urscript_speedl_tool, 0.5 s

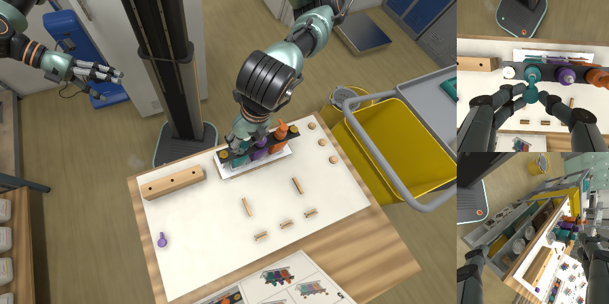R -324 496 398, 76 65 -5, 65 -76 -8, 126, tips 0 -75 146, 12 74 147, -12 74 147. L 69 484 224, 0 100 0, 92 0 38, 15, tips 0 16 145, 12 -18 147, -12 -16 147. Base. Camera 692, 5 92 38, 100 -5 0

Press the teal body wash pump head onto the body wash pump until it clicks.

speedl(in_tool([0.000, 0.000, 0.000, 0.00, 0.00, 0.00]), a=5) # right
rq_move(0) # right
set_thumb([0.000, 0.000, 0.000]) # right
set_index([0.000, 0.000, 0.000]) # right
set_middle([0.000, 0.000, 0.000]) # right
speedl(in_tool([0.033, 0.002, 0.012, 0.02, 0.01, -0.04]), a=5) # left
rq_move(254) # left
set_thumb([0.000, 0.000, 0.000]) # left
set_index([0.000, 0.000, 0.000]) # left
set_middle([0.000, 0.000, 0.000]) # left
set_base([0.000, 0.000, 0.000])
